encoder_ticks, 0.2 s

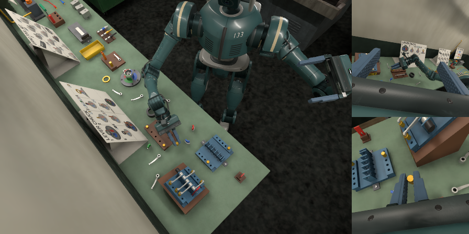R joints 45 24 -33 93 -123 69 -13, 598 -80 114, 50 58 -65, 76 -65 0, 13. L joints 59 55 9 98 -61 84 -4, 413 305 501, 44 -89 -7, -87 -44 22, 110. Torso joints 436. Base. Camera 888 92 1062, -39 -21 -90, -33 94 -7
2563,2327,1671,3103,647,2835,1900,13,2718,2669,2149,3165,1352,3005,2005,110,436,0,0,2048

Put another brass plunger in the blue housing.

2586,2258,1625,3066,592,2815,1935,0,2717,2669,2150,3165,1352,3005,2004,110,436,0,0,2048
